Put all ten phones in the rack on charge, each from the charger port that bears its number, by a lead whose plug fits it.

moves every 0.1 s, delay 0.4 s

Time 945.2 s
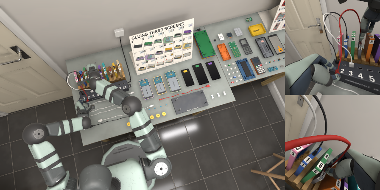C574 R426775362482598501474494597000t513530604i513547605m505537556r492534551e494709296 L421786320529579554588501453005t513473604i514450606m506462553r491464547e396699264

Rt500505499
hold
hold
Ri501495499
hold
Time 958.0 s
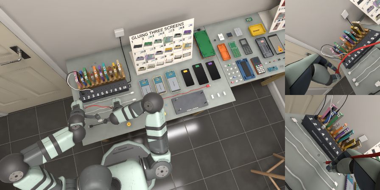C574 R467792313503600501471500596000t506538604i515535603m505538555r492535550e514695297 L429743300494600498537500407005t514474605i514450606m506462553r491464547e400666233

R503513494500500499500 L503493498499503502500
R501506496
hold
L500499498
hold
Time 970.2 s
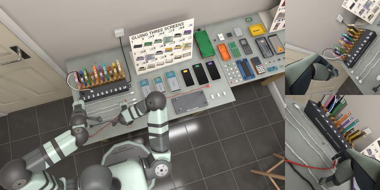C574 R476803311500600500472500596041t513503604i513576605m505536562r492534555e521702301 L431737298486599496528500404000t509463604i514458605m505463558r492466551e403665230

Lt503500500i498499500m500500502r500500502
Lm500500504r500500504
Lm500500504
Lm500500503r500500503
Lm500500502
hold
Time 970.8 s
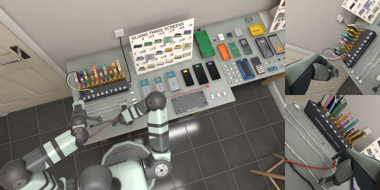C574 R476803311500600500472500596041t513503604i513576605m505536562r492534555e521702301 L431737298486599496528500404000t509466605i515460605m505464557r492466550e403665230

hold
Lm500500501r500501501
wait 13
Lt503496499
Lt503495499
Li500501500
Lt503490497i501506498m500500499r500500499
Lt504487496i502510496m500500498r500500498
Lt504484494i503513494m500500497r500500497
Lt504487495i502511495m500500497
Lt505482493i503515493m500500497r500500498
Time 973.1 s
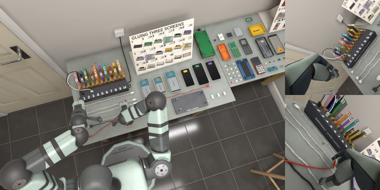C574 R476803311500600500472500596041t513503604i513576605m505536562r492534555e521702301 L431737298486599496528500404000t510465605i514458605m505464562r492467555e403665230

Lt507478490i504520490m500500497r500500498
R500498499i500497500 L499500499i502519490
R501495499500500501500 L497504498500500501500t507489495i501509495m500500501r499500500
R501490499500500502500t500506500i500492500m500500499r500500499 L493508497499500503500t505500501i499497502m500501503r500500503
R502485501499500503500t500501500i500498500m499500500r499500500 L489512497499500504500t505510503i498487504m500500504r500500504
R503481502499500504500t500502500i500496500r500500501 L485514497499500505500m500501503
R503477502499500505500t500504500i500495500m500500501r500500501 L482518497498500506500t506512503i498486503m500500503
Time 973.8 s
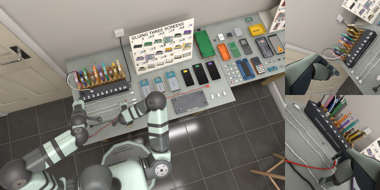C574 R476802311500600500472500596040t512503605i513575605m505536562r492534555e521702301 L431737298486599496528500404000t508456601i516468601m505463557r492467551e403665230

R503474501498499505500t500508500 L481519498498500506500t506504502i499494502
R503474501498499505500t500511500i500495500 L482519498499500506500t505506502i498491502
R503477500499500504500t500511500i500495500 L484516497499500506500t505503502i499494502
R502482500499500503500t500503500i500495500 L487513497499500505500t505506502i498490502
R501487500499500502500t500503500i500496500 L490509498499500503500t505510502i498487502
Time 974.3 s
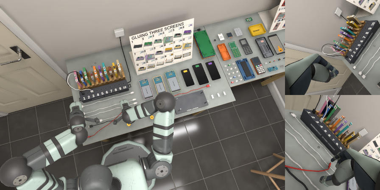C574 R477794312493600498471499596032t512508605i513567605m505536562r492534556e530697298 L423745297478597493528500404000t508462603i515462604m505464562r492467555e403667232

R500493500t500502500r500500499 Lt505514502i497482502
Rt501510498i501491498m500500498r500500498 Lt505515502i498483501
R500499499t500502500i500498500m500501500r500500499 L500500498i499490499
Rt500506499i500495499m500500499
Rt500497501i499503501m500500501r500500501
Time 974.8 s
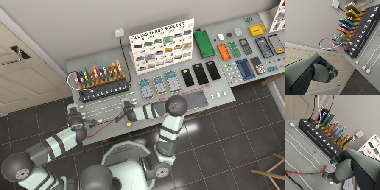C574 R478784313487599496471500596018t512518605i513560605m505536563r492534556e542691293 L416752297470595491528500404000t510469604i513454606m505464562r492467555e402669236

L500499499 B500499500
B498492500
B494481500
B489467500
B485455500
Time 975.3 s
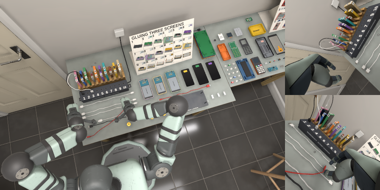C574 R478784313487599496471500596013t513522605i513557605m505536562r492534555e542691293 L416752296470595491528500404011t513478605i513444605m505463562r492467555e402669236

B483446500
B481441500
B480439500
B481441501
B483446500
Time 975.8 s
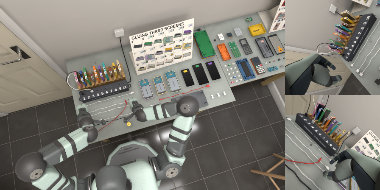C574 R494784313487599496471500596015t513520605i513558605m505537562r492534555e555691293 L431752296471595491528500404011t513478605i513444605m505463562r492467555e415668235

B485453500
B488464500
B493476500
hold
hold
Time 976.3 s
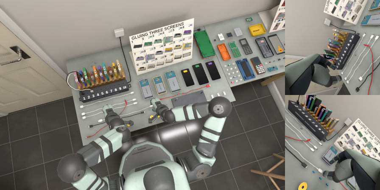C574 R526784312487599496471500596015t513520605i513558605m505537562r492534555e586691293 L464752295470595491528500404011t513478605i513444605m505463562r492467555e446669235

hold
hold
hold
hold
hold
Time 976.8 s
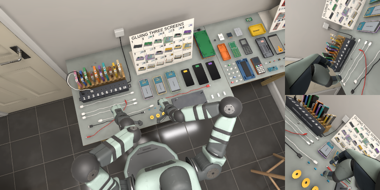C574 R533784312487599496471500596015t513520605i513558605m505537562r492534555e597691292 L471752296471595491528500404011t513478605i513444605m505463562r492467555e457669235

hold
hold
hold
hold
L496502497500500501500
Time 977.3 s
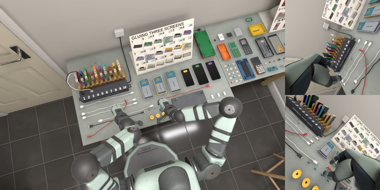C574 R534784312487599496471500596015t513520605i513558605m505537562r492534555e598691292 L472752295470595491528500404011t513478605i513444605m505463562r492467555e457669235

L491504495499500503500
L485508492499500505500
L482510490499500506500
L479512487498500507500
L477514486498500508500
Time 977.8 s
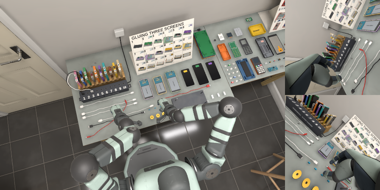C574 R534784312487599496471500596015t513520605i513558605m505537562r492534555e598691292 L470753295469595491528500404011t513478605i513444605m505463562r492467555e457669235

L476515486497500508500
L477515487497500508500
L479515488498500508500
L480516488498500509500e513503512
L481517488498500509500
